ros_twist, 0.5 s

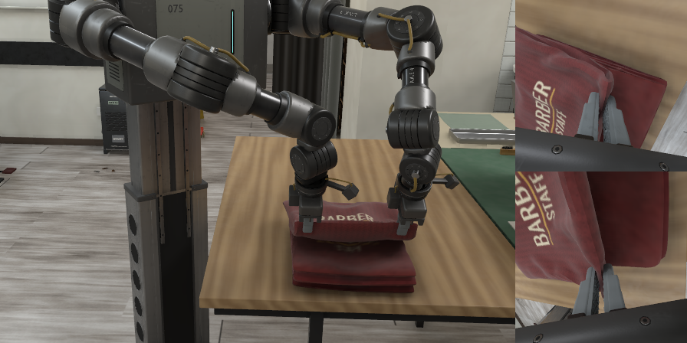R 383 132 133, -34 23 -91, 76 -50 -41, 8. L 500 308 134, -34 23 -91, 76 -51 -41, 8. Base. Camera 1305 -577 695, -79 49 -35, 52 85 2

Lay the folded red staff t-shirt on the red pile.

right_twist: {linear: {x: 0.033, y: -0.023, z: -0.052}, angular: {x: 0.02, y: 0.02, z: 0.00}}
right_gripper: {position: 0.006}
left_twist: {linear: {x: 0.034, y: -0.022, z: -0.053}, angular: {x: 0.02, y: 0.03, z: 0.00}}
left_gripper: {position: 0.007}
cmd_vel: {linear: {x: 0.000, y: 0.000}, angular: {z: 0.000}}
